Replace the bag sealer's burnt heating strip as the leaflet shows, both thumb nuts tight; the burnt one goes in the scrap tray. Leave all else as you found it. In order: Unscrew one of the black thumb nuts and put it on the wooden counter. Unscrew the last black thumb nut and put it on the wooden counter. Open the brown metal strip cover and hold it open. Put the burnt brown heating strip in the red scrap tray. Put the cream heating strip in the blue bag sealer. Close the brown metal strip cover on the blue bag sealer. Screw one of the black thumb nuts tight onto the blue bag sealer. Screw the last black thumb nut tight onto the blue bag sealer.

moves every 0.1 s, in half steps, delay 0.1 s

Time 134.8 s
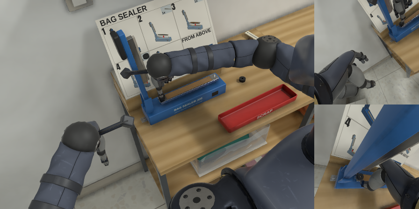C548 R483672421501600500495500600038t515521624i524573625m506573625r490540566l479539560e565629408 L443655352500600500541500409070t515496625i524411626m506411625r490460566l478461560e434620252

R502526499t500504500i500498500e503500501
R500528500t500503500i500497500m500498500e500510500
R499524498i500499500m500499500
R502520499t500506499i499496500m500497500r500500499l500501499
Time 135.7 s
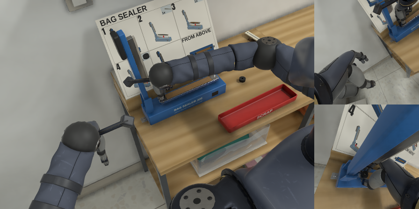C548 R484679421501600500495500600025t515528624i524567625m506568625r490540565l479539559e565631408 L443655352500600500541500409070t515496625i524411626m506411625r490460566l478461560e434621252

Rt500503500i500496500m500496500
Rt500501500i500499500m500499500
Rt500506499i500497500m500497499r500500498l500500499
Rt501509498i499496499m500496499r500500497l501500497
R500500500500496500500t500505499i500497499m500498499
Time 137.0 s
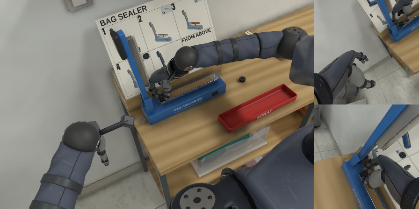C548 R484679421501600500408501539019t516531624i524565625m506564625r491540559l479539553e586631417 L443655352500600500541500409070t515496625i524411626m506411625r490460566l478461560e434621252

R500500500499484503500t500497500i500502500m500502500e507500502
R499500498500536500500t500496500i500503500m500503500
R499500498500576500500m500503500e471508491
R499502498500598500500t500499500i500500499m500501500
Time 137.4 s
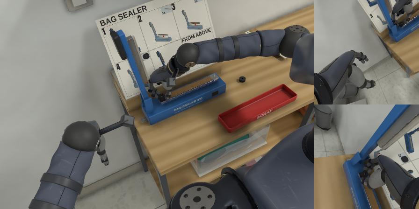C548 R484679421501600500416501555026t516527624i524568625m506567625r491540561l479539554e585631417 L443655352500600500541500409070t515496625i524411626m506411625r490460566l478461560e434620252

R497502499500608500500t499500500i500499500r500500502l500500502
R498498501502608499500t499503500i499497500m500498501r499500505l500500505
R499498498502594499500t499504501i499497501m500496501e425498463
R499498498502568499500t499502500i499500500m500500501
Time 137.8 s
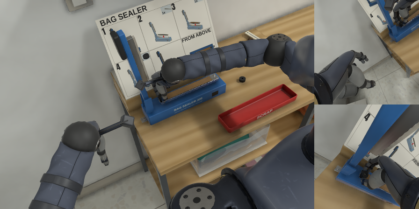C548 R484680421500600499470501595024t516528624i524566625m506566625r490540564l479539558e574632412 L443655352500600500541500409070t515496625i524411626m506411625r490460566l478461560e434620252

R500498500502516499500t500506499i500497499m500498499r500501500l501500500
R501500502499464498500t501510497i500495499m500496498r500500497l501500497
R503500503499424498500t501511497i500495499e562494533
R503498501500402500500t500511497i499495499m500495499r500500497
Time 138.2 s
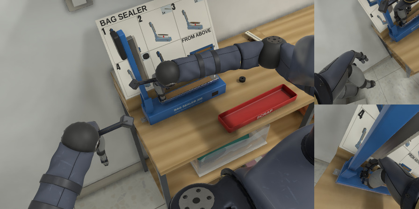C548 R483680421500600499469501595020t516530624i524564625m506564625r490540564l479539558e570632410 L443655352500600500541500409070t515496625i524411626m506411625r490460566l478461560e434620252

R503498501500394500500r500500497l500500498
R501500502500394500500t499509498m500496499e563502522
R501498502499408503500t500504499i500498499m500499499r500500499e548494515
R501498502499430503500t500499500i500501500m500501500r500500502l500500501
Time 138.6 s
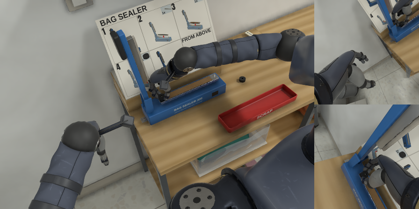C548 R484679421501600500412501547019t516530624i523564625m506564625r490540561l479539555e584632416 L443655352500600500541500409070t515496625i524411626m506411625r490460566l478461560e434620252

R501498502501478502500t500498500i500502500m500502500r500500502
R500500500501530502500t500497500i500503500m500503500
R501500497500572500500t499496500i500504500m500504500e478508493
R499500496500596500500t500499500i500501500m500501500
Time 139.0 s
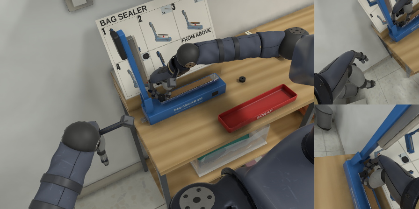C548 R484679421501600500415500553026t516527624i524568625m506567625r490540562l479539556e585633417 L443655352500600500541500409070t515496625i524411626m506411625r490460566l478461560e434620252

R497500499500608500500l501500501
R498500501500610500500t499503500i500498500m500498500r500500504l500500503
R498500501502594499500t499504500i500495500m500496500
R499498498501572497500i500499500m500499500r500500502l500500502
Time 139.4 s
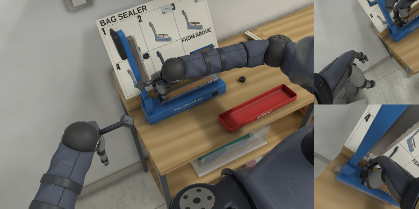C548 R483679421500600500476500597024t515528625i524567625m506566625r490540565l478539559e570634410 L443655352500600500541500409070t515496625i524411626m506411625r490460566l478461560e434621252

R499500498499544498500t500507498i500498499m500498499r500501498l501500499e460496476
R500500500t501511497i499497499m500497498r500500497l501500497
Rr500500497
R503500501502500499500t502510497i499496499m500495498r500500497l501500497
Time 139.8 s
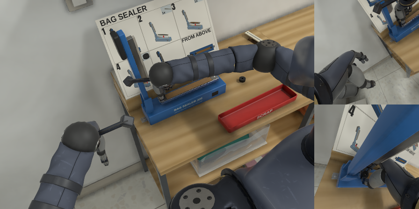C548 R483679421500600499495501600020t514530624i523565625m506565624r490540564l479539557e565633408 L443655352500600500541500409070t515496625i524411626m506411625r490460566l478461560e434621252

Rm500495499r500500497
Ri500496499r500500497l500500498
R501500502500488500500t501508498i500497499m500497499r500500497l500500498
R502500499500470500500l500500498
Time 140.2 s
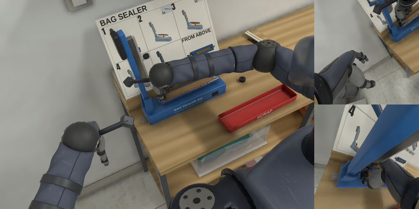C548 R483679421500600500491500600019t515530624i524564625m506564625r490540560l479539554e566633408 L443655352500600500541500409070t515496625i524411626m506411625r490460566l478461560e434621252

R502500499498438501500t501509498r500501497l500501498
R502500499498408501500i499496499m500497499e573498538
R503500501500394500500t500510497m500496499l500501499
R503500501500390500500t500508498m500497499r500501499
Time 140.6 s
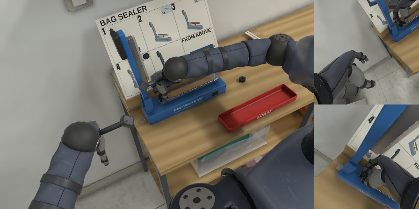C548 R484679421501600500436500577019t516531624i523565625m507564624r490541557l479540552e580633415 L443655352500600500541500409070t515496625i524411626m506411625r490460566l478461560e434620252

R502500499498396501500t499503500i500498500m500499500
R501500502499412503500t499499500i501500500m500501500r500500501
R500500500499464503500t499497500i500501500m500502500r500499501e512500504
R499500498498524501500t500496500i500503500m500503500
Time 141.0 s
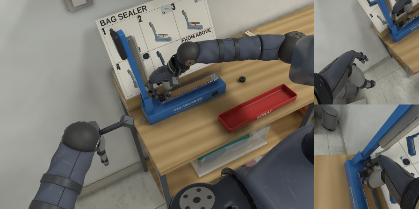C548 R484679421500600500404500530021t516530624i524566625m506565625r491541557l479541552e587635417 L443655352500600500541500409070t515496625i524411626m506411625r490460566l478461560e434620252

R499500496500568500500t500497500m500503500e478502493
R499500498500594500500t500500499i500500499m500499500
R499500498500604500500t500499500i500498500m500499500r500500502l500499502
R498500501500608500500t499501500i500500501r499500508l500498508e419490467
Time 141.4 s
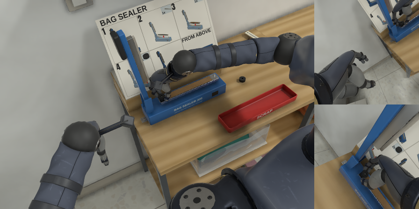C548 R484679421500600499441501581025t516528624i524567625m507567625r491540558l479540552e579635414 L443655352500600500541500409070t515496625i524411626m506411625r490460566l478461560e434620252

R497500499502596499500t499503501i500498501m500497501
R497498499501576497500t499501500m500500501e435480466
R499500498499528498500t500504499i500497499m500498499l501501501
R502500499502474499500t501508498i499495499m500496498r500500498l501501498
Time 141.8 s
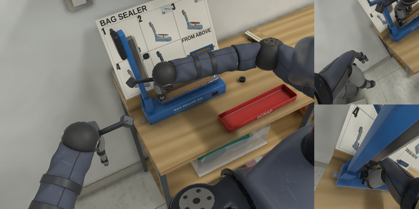C548 R483679421500600500488500599022t515529624i524566625m507566626r490540566l478539560e567632409 L443656352500600500541500409070t515496625i524411626m506411625r490460566l478461560e434621252

R503500501500430500500r500500497
R503500501500404500500l501500497
R503500501500396500500t499508498r500500497
R502500499500396500500t499509498i500496499m500496499r500500497l501500498e566508524
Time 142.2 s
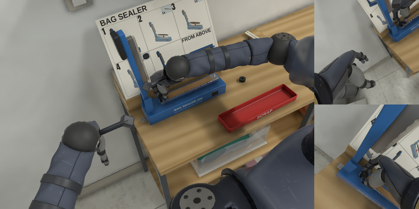C548 R484679421501600500431500573020t516530624i523565625m507564625r490540563l479539557e581634415 L443655352500600500541500409070t515496625i524411626m506411625r490460566l478461560e434621252

R500500500500406500500t499504499i500498499m500498499r500500499l500500499
R501498502498424501500t500499500i500499500m500499500r500500501l500500501
R500498500499464503500t500498500i500502500m500501500
R500500500499516503500t500497500i500503500m500503500
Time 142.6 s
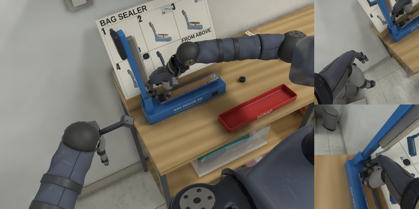C548 R484679421500600500404500529022t516529624i524565626m507565625r490540562l479539557e587635417 L443655352500600500541500409070t515496625i524411626m506411625r490460566l478461560e434621252

R499500498500560500500t500497500i500504500m500504500r500500501
R499500498500588500500m500503500
R499498498500602500500t500499500i499500500m500499500r500500501l500500501
R497500499500608500500t499500500i500499500m500499500r500500502l500500502
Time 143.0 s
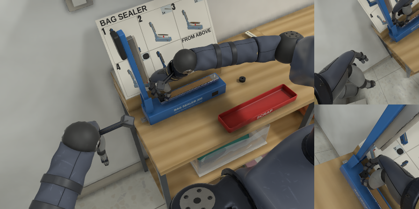C548 R484679421500600499436501577028t516526624i524569625m507568625r490540563l479539557e580634415 L443655352500600500541500409070t515496625i524411626m506411625r490460566l478461560e434621252

R497500499502602499500t499504500i500495500m500496500r500500503l500500502
R499500498502584499500t499500500i501500500m500501500e432490464
R500498500501544497500t500504499i500498499m500498499r500500501
R500498500501490497500t500508498i499496499m500495499r500500497l500500498
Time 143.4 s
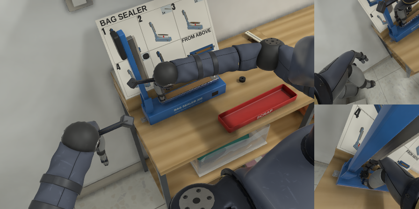C548 R483679421500600500488500599024t515528624i524567625m507567625r490540566l479539559e567633409 L443655352500600500541500409070t515496625i524411626m506411625r490460566l478461560e434620252

R503500501500442500500t501511498i499494499m499494499l501500497e545496527
R503500501500410500500
R503500501500396500500t500509498r500500497l501501498
R503502501498396501500t499510498i500495499m500495499l501501498e569508527
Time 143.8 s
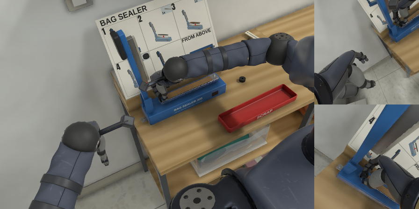C548 R483679421501600500435500576019t517531624i523564625m506565625r490540563l479539556e579633415 L443655352500600500541500409070t515496625i524411626m506411625r490460566l478461560e434621252

R501502502498404501500t499506498i500497499m500497499l500500499
R501500502501418502500t500501500i500499500m500499500r500500501l500499501
R501500502501448502500t500499500i500501500m500501500r500500502
R501502502498500501500t500498500i500503500m500503500
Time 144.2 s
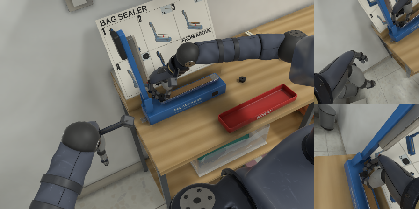C548 R484679421500600501404500528021t517530624i524565625m506565625r490540562l479539556e587635417 L443655352500600500541500409070t515496625i524411626m506411625r490460566l478461560e434621252

R502502499498548501500t499497500i500504500m500504500
R499502498500582500500
R497500499500600500500t500499500i499500500m500500499
R497498499500606500500t499500500i500499500m500499500r500500501l500500501
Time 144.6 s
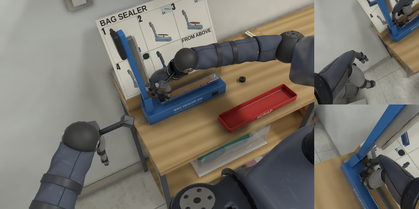C548 R484680421501600499425501566027t516527624i524569625m506568625r490540563l479539556e584634416 L443655352500600500541500409070t515496625i524411626m506411625r490460566l478461560e434621252

R497498499502606499500t499503500i500495500m501496500r500500503l500500503
R499500498502588499500
R499500498502564499500t499502500i500499500m501500500e443486469
R502500499501536497500t500506499i500499499m500498499r500501499l500500499
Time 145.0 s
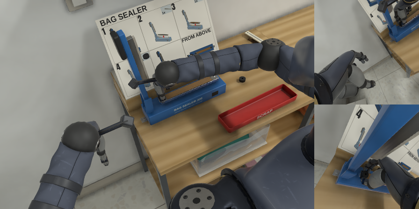C548 R483680421499600500485500599022t515529624i524565625m507565625r490540566l479539559e569634410 L443655352500600500541500409070t515496625i524411626m506411625r490460566l478461560e434621252

R502498499t501510497i499497498m499496498r500500497l501500497
Rt501511497i499496499
Rt501508498i499495499r500500497l501501497
R501498502500494500500r500500497
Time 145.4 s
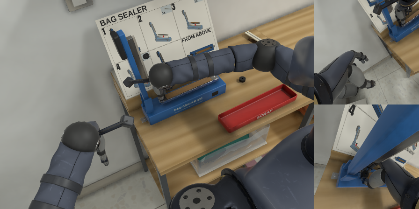C548 R483680421501600500495500600019t515531624i524565625m506565624r490540563l479539556e565632407 L443655352500600500541500409070t515496625i524411626m506411625r490460566l478461560e434621252

R501498502500470500500l500500498
R501498502498444501500t501509498m500496499r500500497l500500498
R503500501498416501500t500510497i499495499l500500498e570500537
R502500499501398502500r500501497l500501498
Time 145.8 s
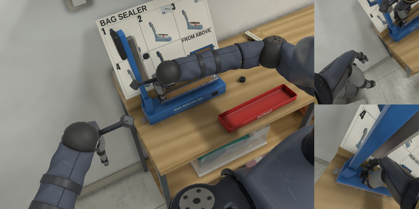C548 R484680421501600499457501590019t516530624i523564625m506564624r490540559l479540554e574632413 L443655352500600500541500409070t515496625i524411626m506411625r490460566l478461560e434620252

R502498499501394502500l500501498e576504530
R500500500498396501500t499507498i500496499m500498499e560498521
R500498500498412501500t500502500i500498500m500499500r500500501l500500501
R500498500499438503500t500499500i500501500m500501500e519502506
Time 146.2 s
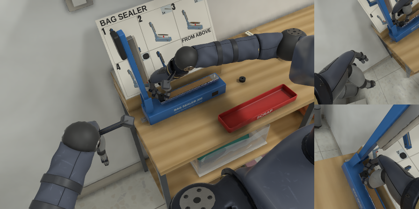C548 R484679421501600500407501538020t515530624i524565625m506564625r490541558l479541552e586632417 L443655352500600500541500409070t515496625i524411626m506411625r490460566l478461560e434620252

R500500500499490503500t500498500i500502500m500502500r500499501
R500500500500540500500t500497500i500504500m500503500l500499500
R499500498500578500500t500497500m500503500e469512490
R499498498500600500500t500499500i500501500m500500499
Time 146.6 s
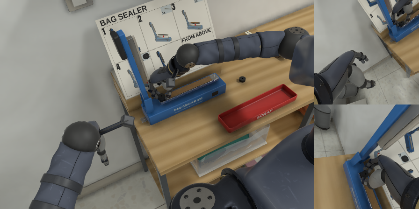C548 R484679421501600500412501548025t516528624i524568625m506567625r491540559l478540553e586632417 L443655352500600500541500409070t515496625i524411626m506411625r490460566l478461560e434621252

R499500498500610500500t500499500i500499500m501500500r500500503l500500502
R497498499502608499500t499503500i500496500m501497501r499500507l501499507
R497500499502590499500i500495500
R499500498502564499500t499500500i500499500m500501500e443492469
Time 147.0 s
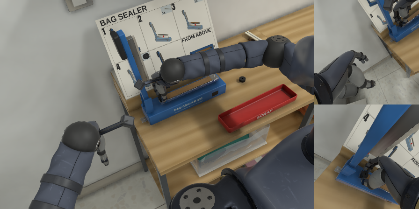C548 R483679421500600500478500598023t515528624i524566626m507566625r490540565l479539559e569634410 L443655352500600500541500409070t515496625i524411626m506411625r490460566l478461560e434621252

R502500499499512498500t500504499i500499499m500499499l500501500
R503500501499460498500t501508498i500497499m500497498r500501498l500500498
R503500501500420500500t501511497i499495498m500495498r500500497l501500497
R503500501500398500500i499495499l501500497
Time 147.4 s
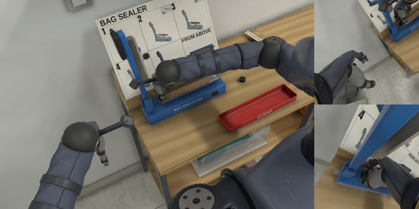C548 R483679421500600500468501595020t515530624i524565625m506565625r490540565l479539558e570633410 L443655352500600500541500409070t515496625i524411626m506411625r490460566l478461560e434621252

R503500501500392500500r500500497e576506530
R503500501500396500500t500507498i500497499m500497499l500500498e563498522
R503500501499412503500t500503500i500499500m500499500r500501500l500500501e543496515
R501500502499434503500t500499500i500501500m500501500r500500502
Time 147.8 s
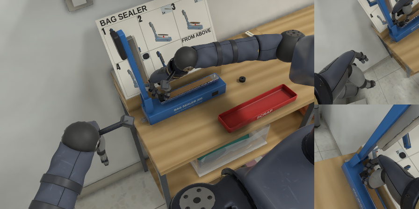C548 R484679421501600500408501540020t516531624i524565625m507565624r490540562l479539556e586633417 L443655352500600500541500409070t515496625i524411626m506411625r490460566l478461560e434620252

R501500502501482502500t500497500i500502500m500502500
R500500500500534500500t499497500i500502500m500503500
R500500500500574500500
R499500498500596500500t500501500i500499500m500499500
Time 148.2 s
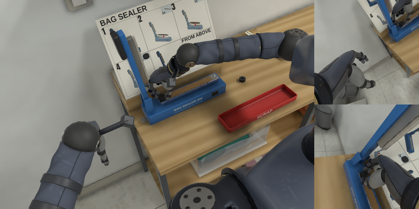C548 R484679421501600500416501554025t516528624i524567625m507568625r490540564l479539557e585633417 L443655352500600500541500409070t515496625i524411626m506411625r490460566l478461560e434620252

R499500498500606500500t500501500
R497498499500608500500t499501501m500499501r500500503l500500502
R497498499502594499500t499502501i500496501m500497501
R497498499502570499500t500502500i500499500m499500500r500500502
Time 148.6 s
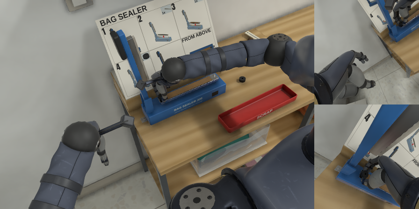C548 R483679421500600499476501597023t515528625i524566625m507567625r490540566l479539559e570633410 L443655352500600500541500409070t515496625i524411626m506411625r490460566l478461560e434620252

R500500500502522499500t501508498i499496499m500496499r500501498l500500499
R503502501501468497500t501511497i499496498m500496498r500500497l501500497
R503500503499426498500m500495498r500500497e562494533
R503500501500402500500t500510497i500495499r500500497l501501497
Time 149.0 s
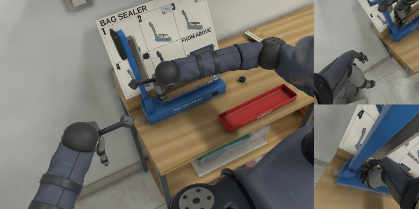C548 R483679421501600500462500593019t516530624i523564625m506565625r490540563l479539557e573633412 L443655352500600500541500409070t515496625i524411626m506411625r490460566l478461560e434620252

R503500501500394500500m500496499r500500497
R503500501498394501500l500500498e564498524
R503500501499406503500t499504499i499498499m500498499r500499500l500499500
R501498502501426502500t500499501i499500500m500500499r500500502l500499501
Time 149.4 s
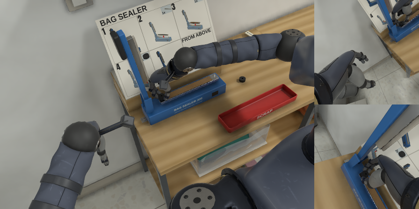C548 R484679421501600500413501548019t516531624i524564625m506565625r490540561l479540555e584633416 L443655352500600500541500409070t515496625i524411626m506411625r490460566l478461560e434620252

R500500500501472502500t500497501i499502500m500502500e510498503
R500500500498526501500t500497500i500503500m500503500
R500500500498570501500t500497499m500503500e478508493
R499500498500596500500t500500499i500500499m500499500
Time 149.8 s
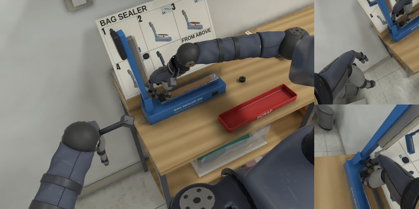C548 R484679421500600500414501552025t516528624i524568625m506568624r490540563l479539556e585633417 L443655352500600500541500409070t515496625i524411626m506411625r490460566l478461560e434621252

R499500498500606500500t500499500i500499500m500499500l500500501
R497498499502610499500t499500500i500500501m500500501r500500503l500500504
R497500499502596499500t499503501i500498501m500497501
R499500496501576497500t499500500i500501500m500501500e437486465
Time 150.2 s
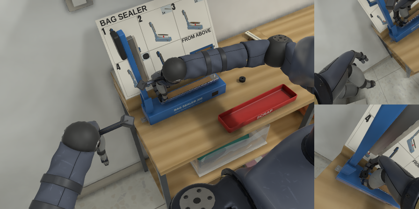C548 R483679421499600500474500597025t516527624i524567626m506567625r490540565l478539559e571634411 L443655352500600500541500409070t515496625i524411626m506411625r490460566l478461560e434621252

R502500499499546498500t500505499i500497499m500498499l500501500e456474477
R502498499502518499500t500510497i500495498m500495498r500500497l501501498
R502500499t501512497i499493499m500494499
Rl501501497
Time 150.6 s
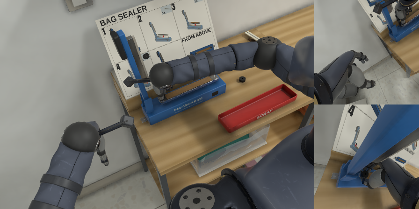C548 R484679421500600500495500600020t515530624i524565625m506565624r490540564l479540558e565631408 L443655352500600500541500409070t515496625i524411626m506411625r490460566l478461560e434621252

Rr500500497
R500500500499480498500l500500498
R501500502497454499500r500500497l500500498
R503500501498426501500r500500497l500500498
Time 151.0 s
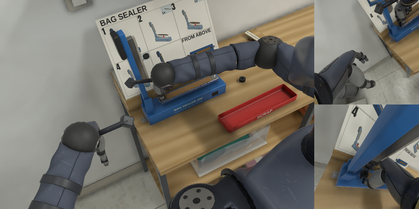C548 R484679421501600500479500598019t516531624i523565625m506564625r490540561l479540555e569631410 L443655352500600500541500409070t515496625i524411626m506411625r490460566l478461560e434621252

R503500501498404501500e579502538
R503500501500394500500t500510497r500501497l500501498
R502500499501394502500e564500524
R502500499499406503500t499504499i500497499m500498499r500500499l500500499e550496516
